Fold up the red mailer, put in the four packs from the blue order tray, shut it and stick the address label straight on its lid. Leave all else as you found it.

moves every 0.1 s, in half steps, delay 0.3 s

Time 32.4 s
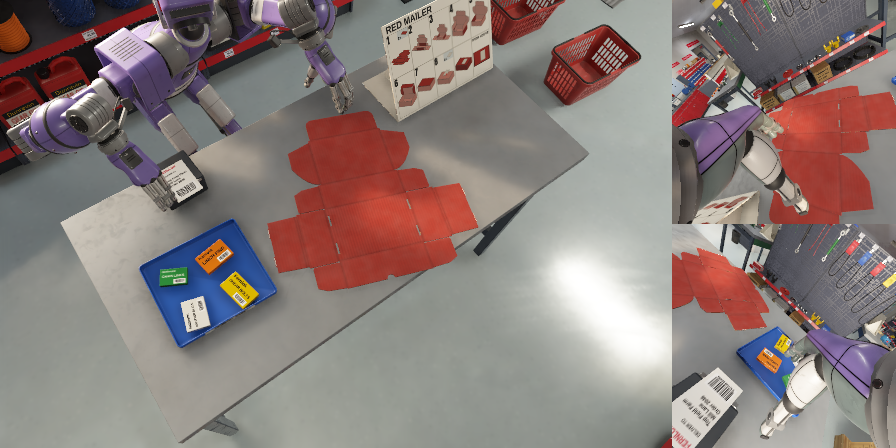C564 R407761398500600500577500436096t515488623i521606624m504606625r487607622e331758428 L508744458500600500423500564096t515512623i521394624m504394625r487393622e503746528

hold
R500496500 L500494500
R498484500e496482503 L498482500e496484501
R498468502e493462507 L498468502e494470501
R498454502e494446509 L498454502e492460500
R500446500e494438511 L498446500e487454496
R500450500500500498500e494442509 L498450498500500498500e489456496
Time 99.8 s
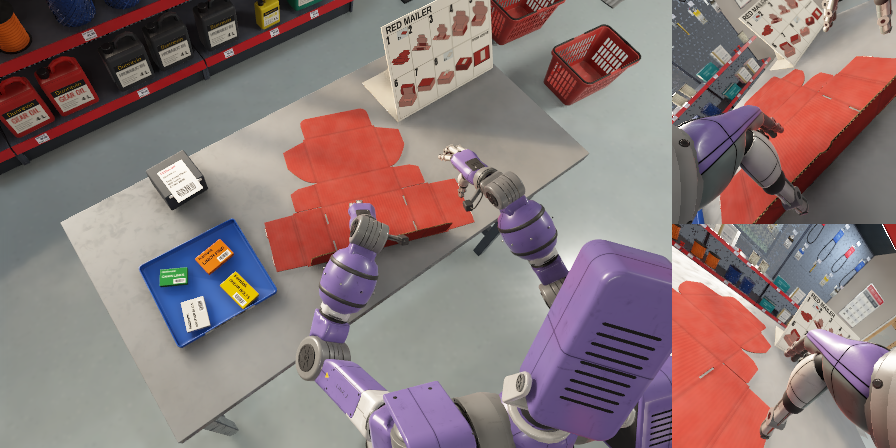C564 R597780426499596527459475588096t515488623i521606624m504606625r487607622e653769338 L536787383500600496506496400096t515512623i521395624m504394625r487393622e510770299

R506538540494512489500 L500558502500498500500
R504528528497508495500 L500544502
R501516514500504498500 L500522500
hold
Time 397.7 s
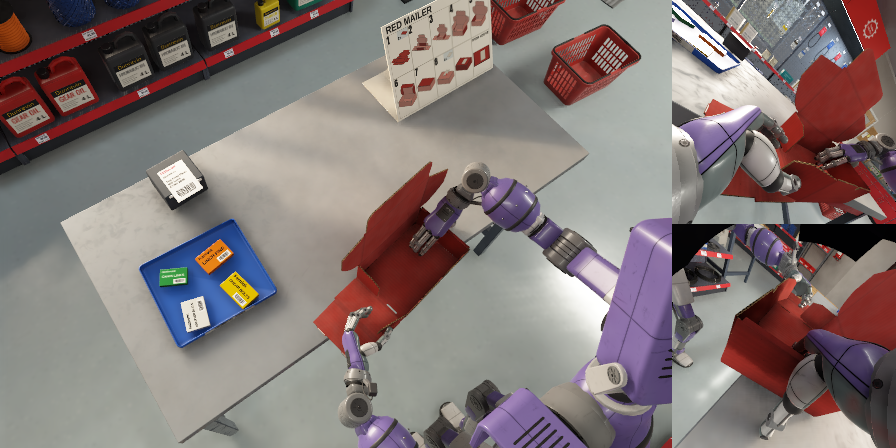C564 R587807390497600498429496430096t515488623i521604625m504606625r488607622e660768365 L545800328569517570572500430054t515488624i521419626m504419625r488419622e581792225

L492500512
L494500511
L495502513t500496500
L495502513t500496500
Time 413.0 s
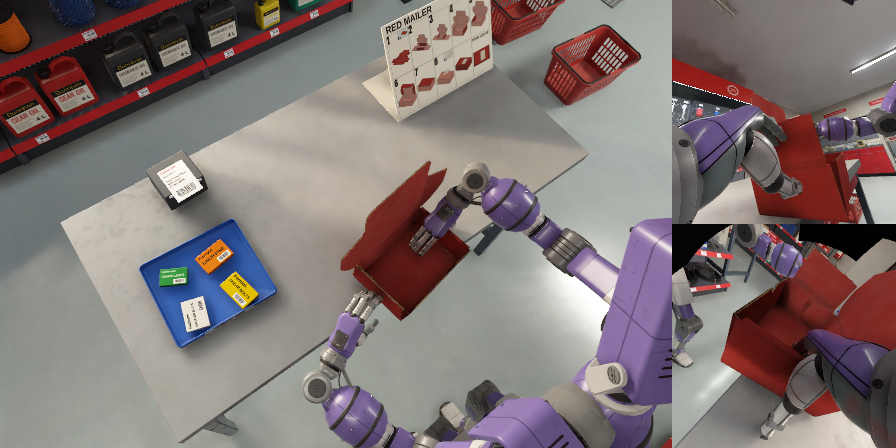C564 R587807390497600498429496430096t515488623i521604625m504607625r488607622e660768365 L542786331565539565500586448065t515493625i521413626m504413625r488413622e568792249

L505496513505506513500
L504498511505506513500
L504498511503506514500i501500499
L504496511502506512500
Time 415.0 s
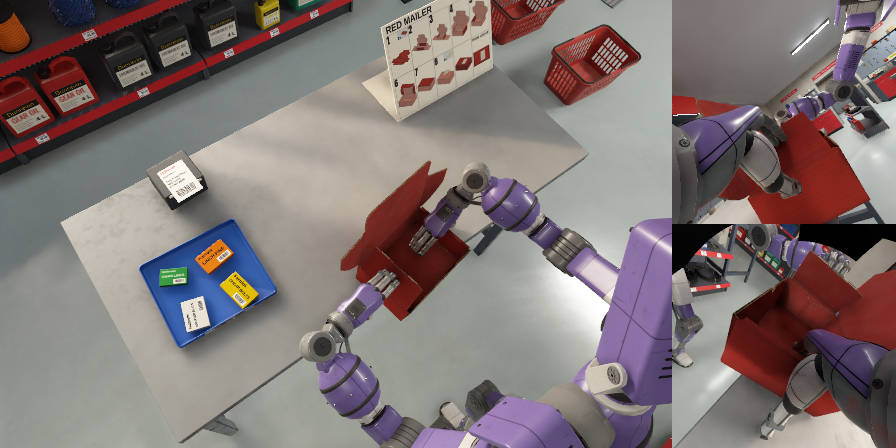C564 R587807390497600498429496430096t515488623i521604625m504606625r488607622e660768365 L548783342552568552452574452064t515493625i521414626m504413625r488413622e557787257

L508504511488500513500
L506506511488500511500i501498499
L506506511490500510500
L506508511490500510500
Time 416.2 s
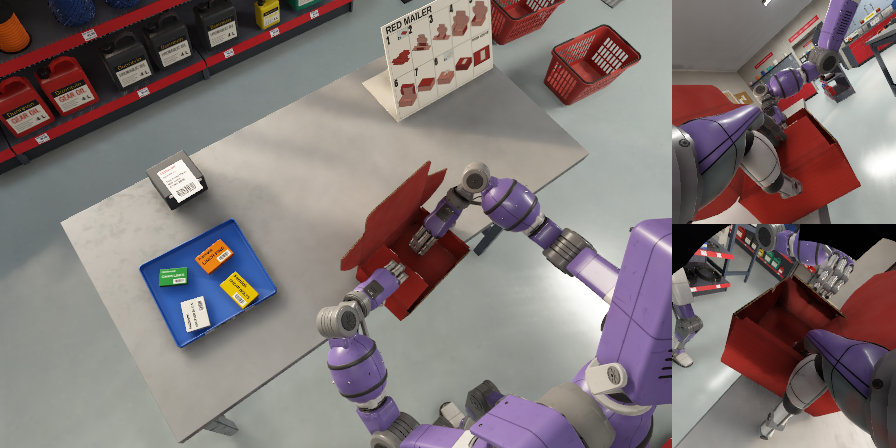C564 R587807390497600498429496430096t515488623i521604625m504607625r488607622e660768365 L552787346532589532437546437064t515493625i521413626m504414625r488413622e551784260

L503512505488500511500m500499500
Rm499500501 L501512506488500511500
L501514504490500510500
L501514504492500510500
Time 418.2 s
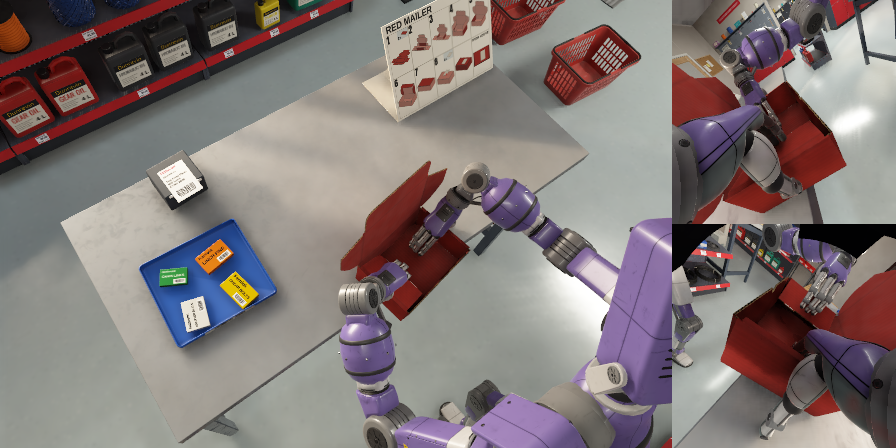C564 R587807390497600498429496430096t515488623i521604625m504607625r488607622e660768365 L554795348510599510430514430065t515493625i521414625m504413625r488413622e547780264

L494514499
L496514499i501500500
L496514499
L493514497
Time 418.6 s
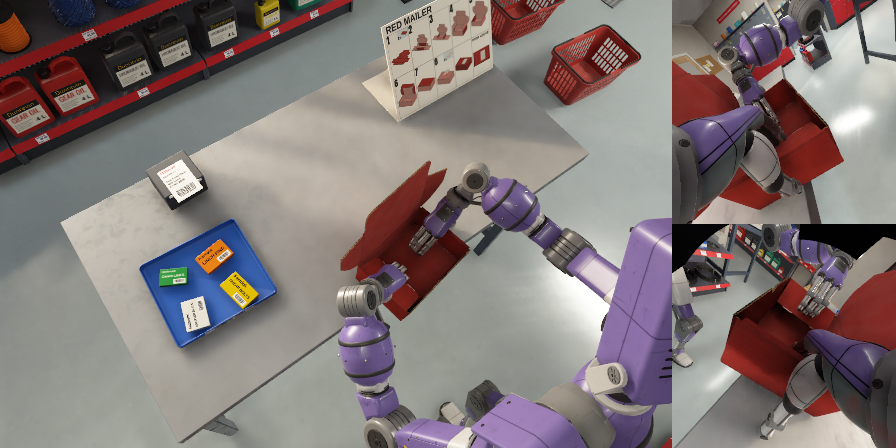C564 R587807390497600498429496430096t515488623i521604625m504606625r488607622e660768365 L553797347510599510430514430064t515493625i521413626m504414625r488413622e548780263

Rm498500501 L493514497i500501499
L493512497m501500500
L493512497
L493514495
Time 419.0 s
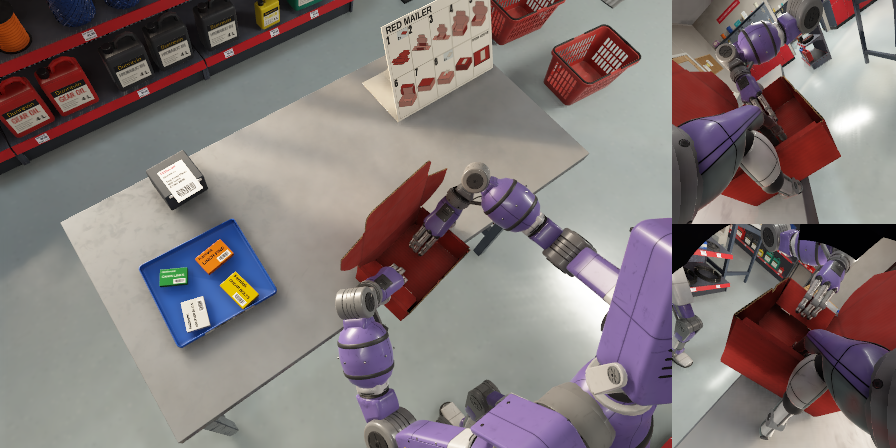C564 R587807390497600498429496430096t515488623i521604625m504607625r488607622e660768365 L552799347510599510430514430065t515493625i521413626m504414625r488413622e548781262

L493514495
L493510497
L496506499i500501501
Lm499501501
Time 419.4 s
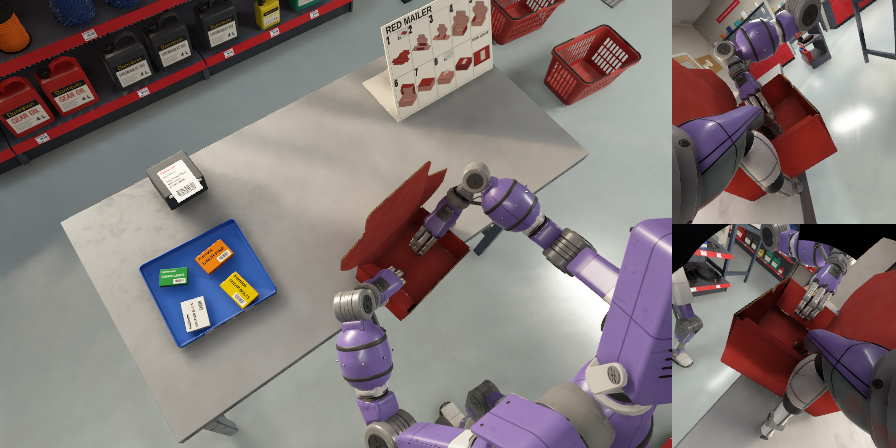C564 R587807390497600498429496430096t515488623i521604625m504607625r488607622e660768365 L551801346510599510430514430065t515493625i521413625m505413625r488413622e548781261

Li499501501
hold
Lt500496500i500499500m500500499r500504500
hold
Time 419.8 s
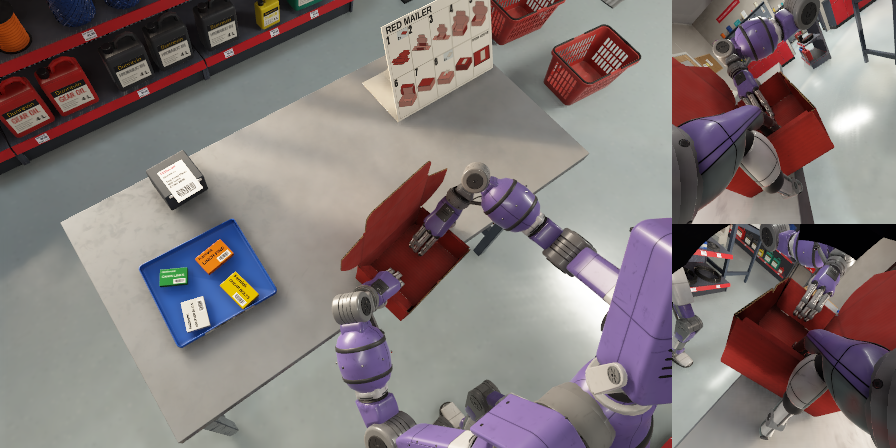C564 R587807390497600498429496430096t515488623i521604625m504607625r488607622e660768365 L551803345510599510430514430065t515493625i521413626m504413626r488413622e548781260

Lt500496500i500498500r500505500
Lt500496500i500499500r500499500
Rm499499501 Lt500496500
Lt500496500i500499500
Lt500496500
L498502502i500499500
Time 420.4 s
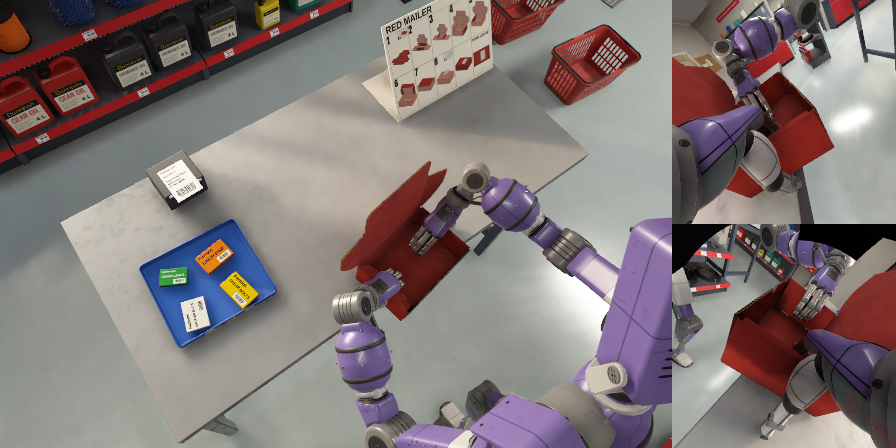C564 R587807390497600498429496430096t515488623i521604625m504607625r488607622e660768365 L551803345510599510430514430062t515488625i521411626m504413625r488415622e548781260

Lt500497500i500499500m500500501
Lt500497500i500499500
Lt500497500i500499500
Lt500497500i500499500
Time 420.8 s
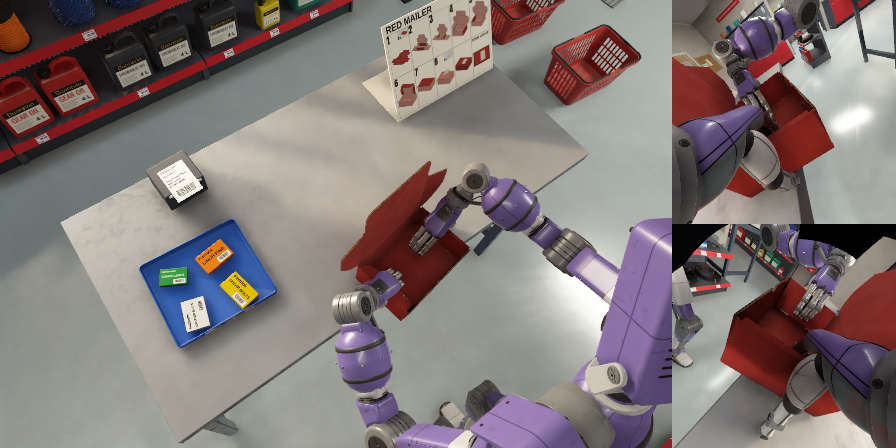C564 R587807390497600498429496430096t515488623i521604625m504606625r488607622e660768365 L551803345510599510430514430058t515484625i521410626m504412625r488414622e548781260

Li500498500
Lt500498500
Lt500497500
Rm498499502 Li500498500
hold
Lt500498500
Lt499498500i500498500
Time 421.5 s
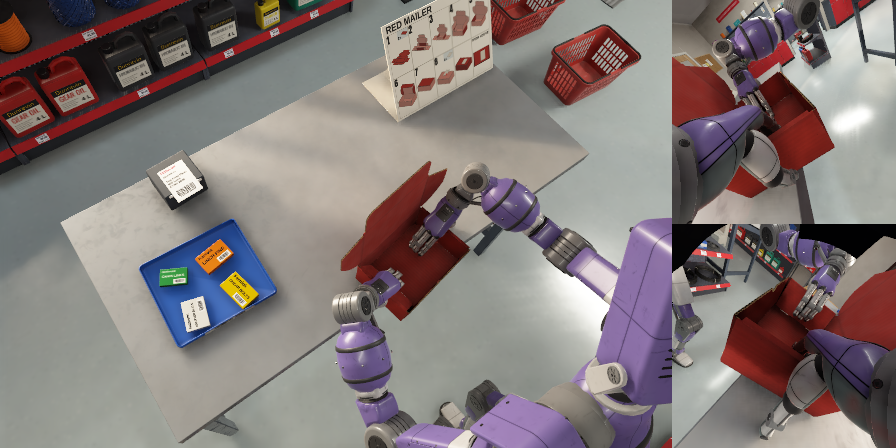C564 R587807390497600498429496430096t515488623i521604625m504606625r488607622e660768365 L551803345510599510430514430054t515478625i521408626m504411626r488414622e548781260

Lt499498500
Lt500497500
Li500499500
Rm499500502 Lt500497500i500499500
Lt500497500i500499500
Li500499500
Lt500497500i500499500
Li500499500
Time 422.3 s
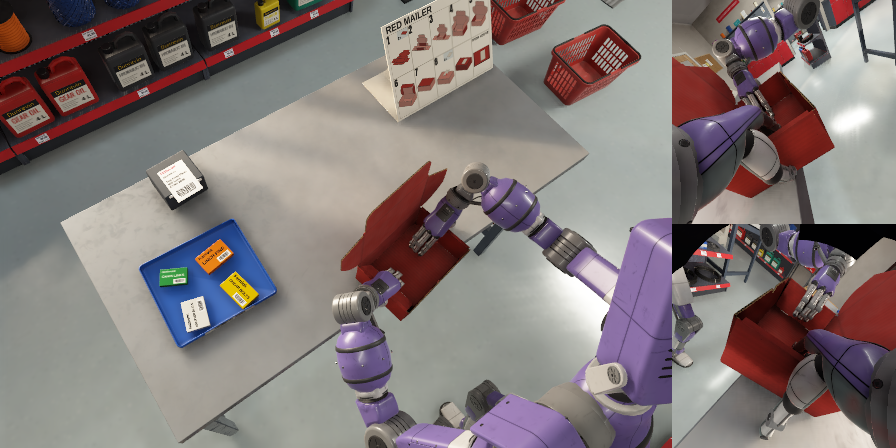C564 R587807390497600498429496430096t515488623i521604625m504606625r488607622e660768365 L551803345510599510430514430050t515472625i521403626m504411626r488414622e548781260

Lt500497500
Lt500496498i500503500m500502499r500498500
Rm498500501 Lt501484494i500510501m500506499r500499500
Lt503474489i499517502m500509499r500501500
Lt503472488i499516501m500510499r500504500
Li500511500m500509499r500504500
Rm498501501 L503496505t503477489i500507499m500506499r500504500
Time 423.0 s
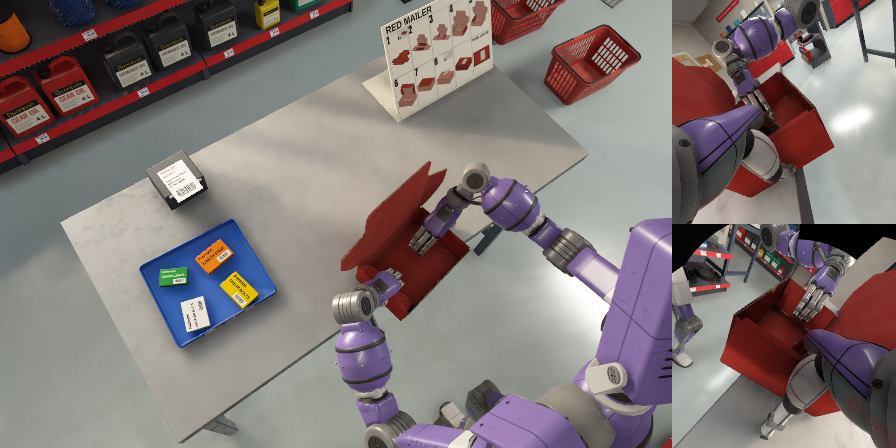C564 R587807390496600498429496430096t515488623i521604625m504606626r488607622e660768365 L551803345509599510430514430044t515468624i521406626m504412625r488412622e548781260

L503496505t502478490i500506499m500505499
L501494504t502474489i500511497m500510498r500505499
Rm499503500 Lm500510499r500505499
Lt503474489r500505499
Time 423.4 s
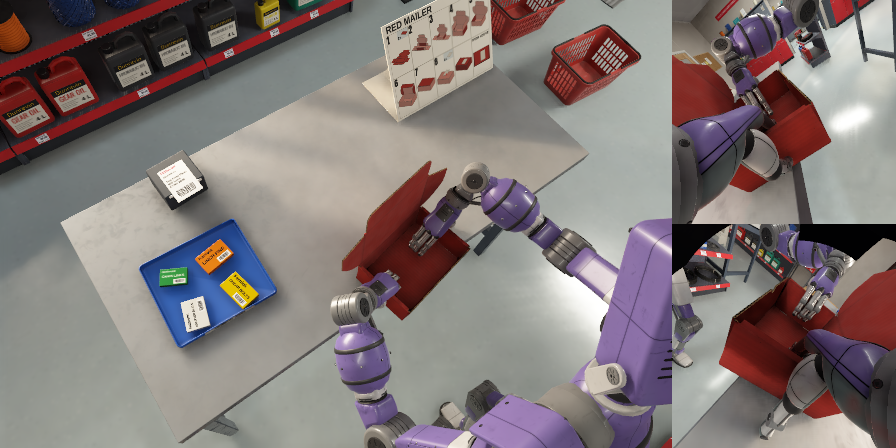C564 R587807390497600498429496430096t515488623i521604625m504604626r488607622e660768365 L550804344509599509430513429024t516459621i521420627m504421624r488417622e548781260

Rm499503501 L503496505t503474487m500509498r500504500
Rm499503501 L501496504r500504500
Rm499504501
Rm500504501 Lr500502500
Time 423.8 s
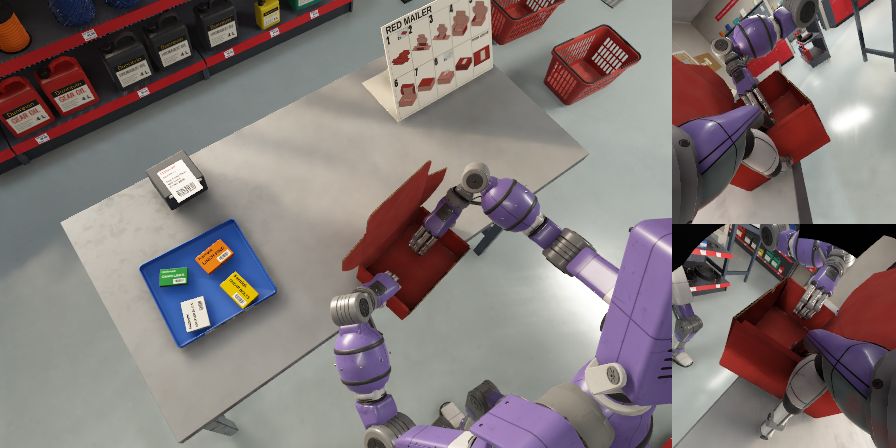C564 R587807390497600498428497430096t515488623i521604625m503605625r488607622e660768365 L550803344509599509430513429021t516458623i521422625m504422625r488422621e548781260

hold
L500496502
hold
hold
Rm499504501
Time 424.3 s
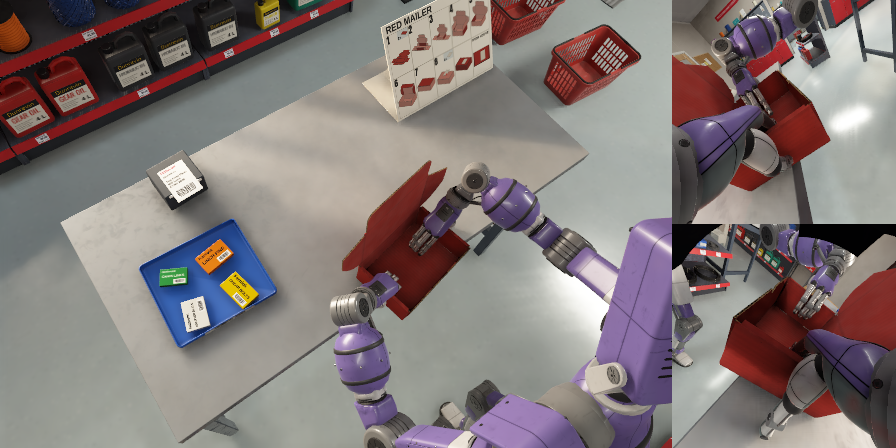C564 R587807390497600498428497430096t515488623i521604625m504606625r488607622e660768365 L550803344509599509430513430020t516457623i521422625m504422625r487423621e548781259

hold
Rm499505501
hold
R501520496
hold
hold
Rm500505501 L500496502
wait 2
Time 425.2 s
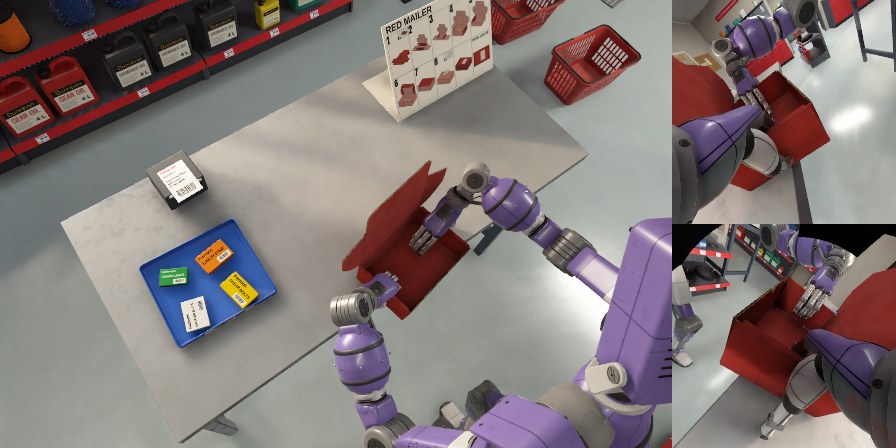C564 R587807390497600498428496430096t515488623i521604625m504606625r488607622e660768365 L550803344509599509430513430020t516457622i521422625m504422625r487422621e548781259

Lt503473487i500511499m501511498r500505499
hold
L498498502
Rm499506500
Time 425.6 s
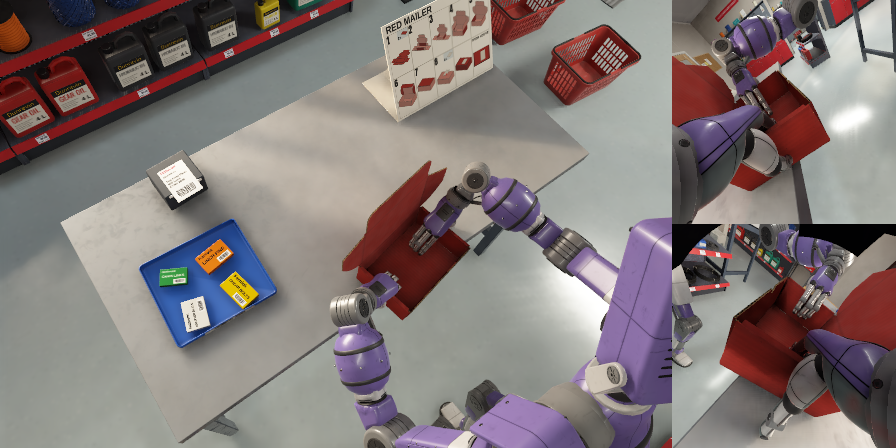C564 R587807390496600498428496430096t515488623i521604625m504606626r488607622e660768365 L550803344509599509430513430020t516457622i521422625m504422625r487423621e548781259

hold
hold
hold
L500498502
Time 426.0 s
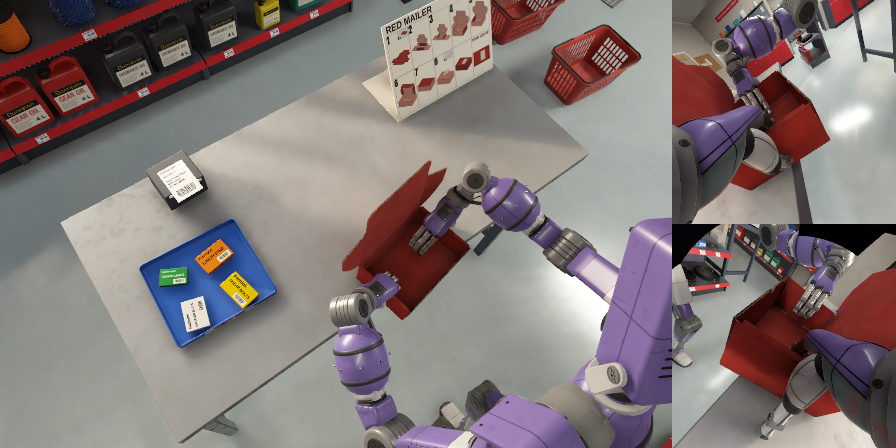C564 R587807390496600498428496430096t515488623i521604625m504606626r488607622e660768365 L549803344509599510430513430018t517456623i521423626m504423625r487423621e548781259

Rm499506499
hold
hold
L500498502
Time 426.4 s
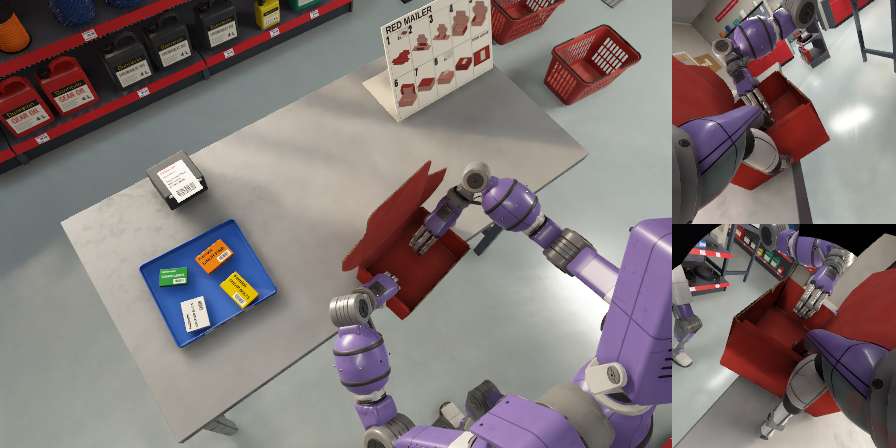C564 R587807390496600498428496430096t515488623i521604625m504606626r488607622e660768365 L549803344509599510430513430018t517456623i521423626m504423625r487424621e548781259

hold
hold
L498498502
Rm500505501
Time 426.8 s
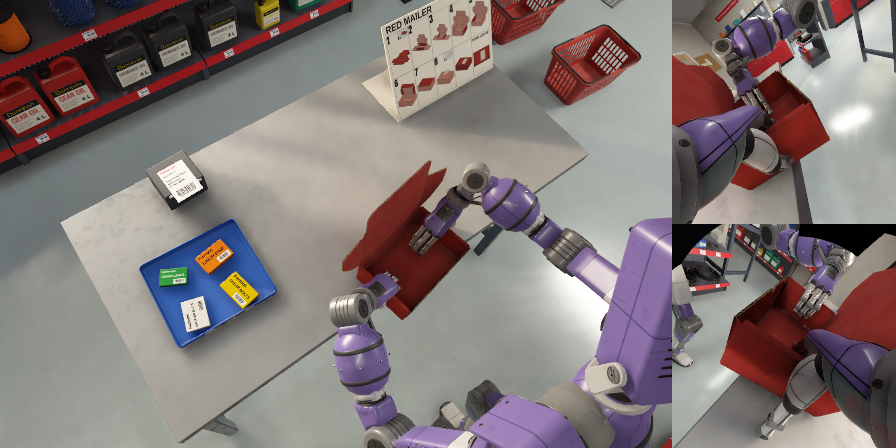C564 R587807390497600498428496430096t515488623i521604625m504607625r488607622e660768365 L549803344509599510430513430017t517455623i521423626m504423625r487424621e548781259

hold
L500498502
hold
hold
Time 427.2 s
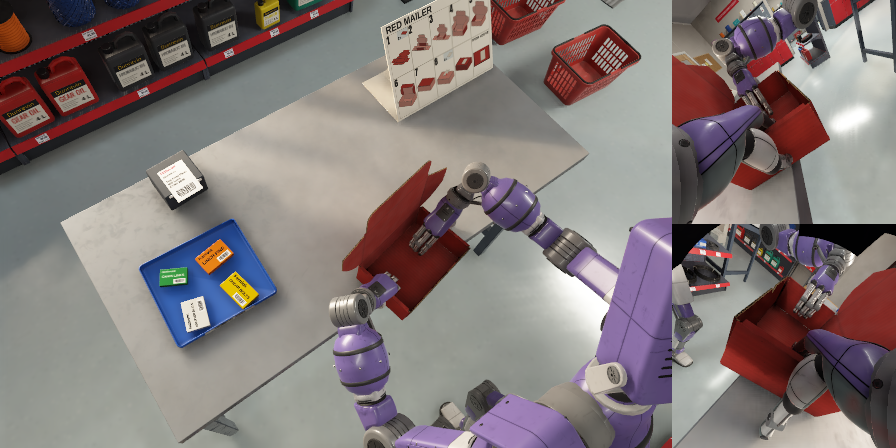C564 R587807390497600498428497430096t515488623i521604625m504607625r488607622e660768365 L549803344509599510430513430017t517455623i521423626m504423625r487424621e548781259

hold
L500498500
hold
hold
L498496500
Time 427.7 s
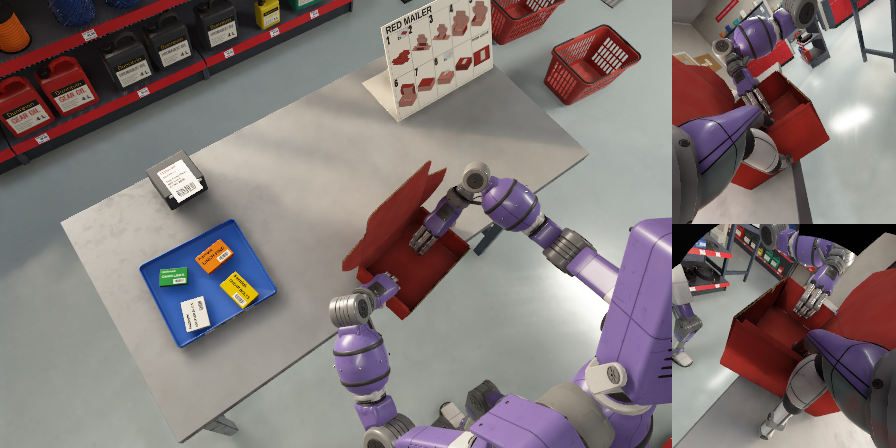C564 R587807390497600498428496431096t515488623i521604625m504606625r488607622e660768365 L549803343509599510430513430017t517455623i521423626m504423625r487424621e548781259

hold
Rm499504501 Lt502473486i499512497m500512497
Rm499502501
Rm500501501 L498498500
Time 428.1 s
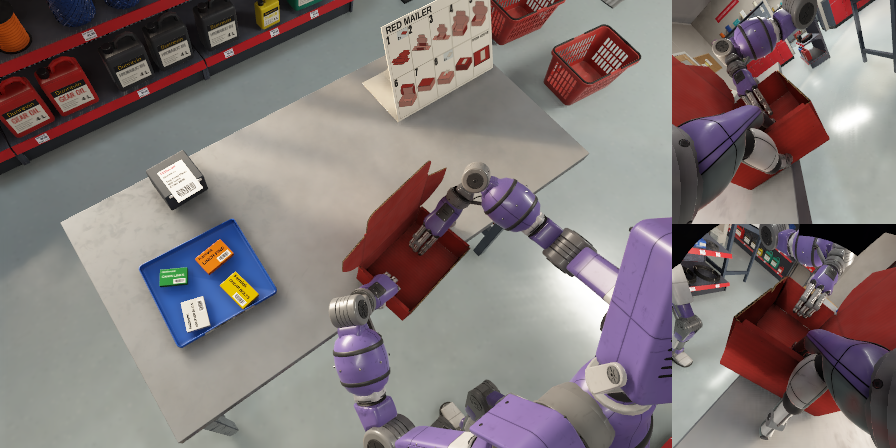C564 R587807390497600498428496430096t515488623i521604625m504608625r488607622e660768365 L549803343509599510430513430016t517455623i521423626m504424625r487424621e548781259

Rm500501501
Rm500500501
hold
Rm500499501 Lt503473486i500510498r500504500
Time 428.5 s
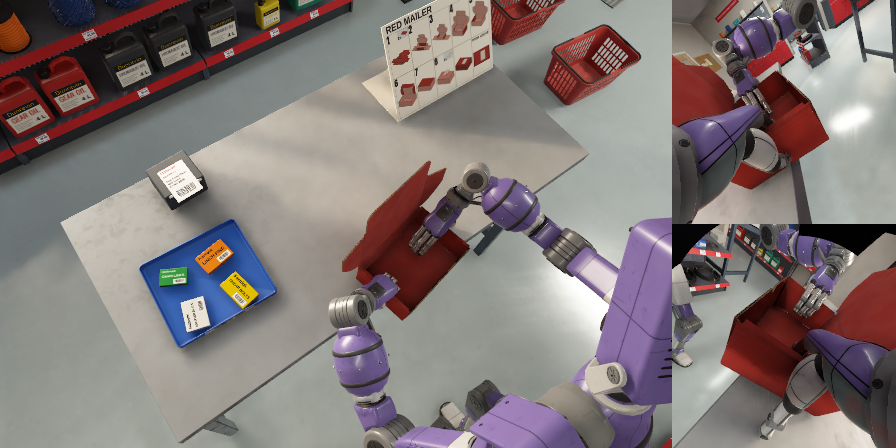C564 R587807390497600498428496430096t515488623i521604625m504609625r488607622e660768365 L549803343509599510430513430014t516453623i520425625m504425625r487425621e548781258

L498496502
Rm500499501
Rm500499501 L498498500
Rm500498501
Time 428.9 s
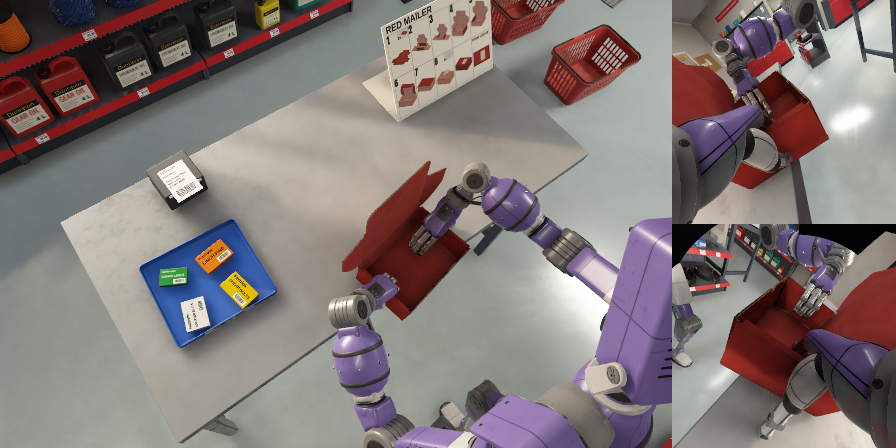C564 R587807390497600498428496430096t515488623i521604625m504608625r488607622e660768365 L549803343509599510430513430013t516453623i521425625m504425625r487425621e548781258

hold
hold
Rm500497502 L498498500
R502520498
